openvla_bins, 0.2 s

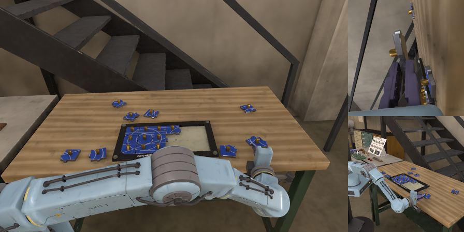R 285 125 782, 12 -55 82, 3 83 55, 9. Base. Camera 594, -3 -83 -56

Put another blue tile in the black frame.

128 127 128 129 127 129 0 128 128 128
